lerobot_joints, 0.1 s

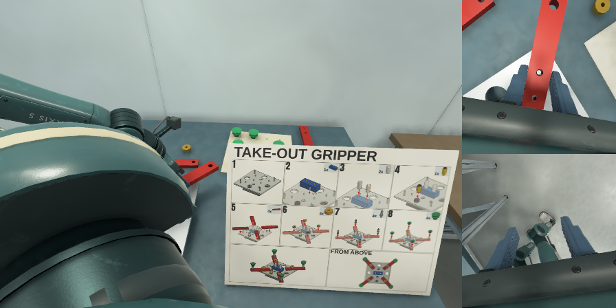R joints 98 97 -94 124 -89 93 -110, 310 -421 167, 0 0 -100, -68 -73 0, 60. L joints 52 127 -87 138 -107 32 23, 241 451 103, 40 1 -92, 2 -100 0, 32. Torso joints 406. Base. Head 50 40. Camera 84 65 524, 49 59 -64, 76 -64 0
{"right_j1.pos": 97.7, "right_j2.pos": 96.9, "right_j3.pos": -94.4, "right_j4.pos": 123.9, "right_j5.pos": -89.1, "right_j6.pos": 93.1, "right_j7.pos": -110.1, "right_grip.pos": 55, "left_j1.pos": 51.7, "left_j2.pos": 127.2, "left_j3.pos": -86.7, "left_j4.pos": 138.2, "left_j5.pos": -106.7, "left_j6.pos": 32.2, "left_j7.pos": 22.5, "left_grip.pos": 29, "t1.pos": 406.4, "forward.pos": 0.0, "left.pos": 0.0, "turn_left.pos": 0.0, "pan.pos": 49.9, "tilt.pos": 40.0}

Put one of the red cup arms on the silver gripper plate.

{"right_j1.pos": 97.7, "right_j2.pos": 96.9, "right_j3.pos": -94.4, "right_j4.pos": 123.9, "right_j5.pos": -89.1, "right_j6.pos": 93.1, "right_j7.pos": -110.1, "right_grip.pos": 55, "left_j1.pos": 51.9, "left_j2.pos": 126.6, "left_j3.pos": -87.8, "left_j4.pos": 138.0, "left_j5.pos": -108.6, "left_j6.pos": 31.7, "left_j7.pos": 23.7, "left_grip.pos": 0, "t1.pos": 406.4, "forward.pos": 0.0, "left.pos": 0.0, "turn_left.pos": 0.0, "pan.pos": 49.9, "tilt.pos": 40.0}
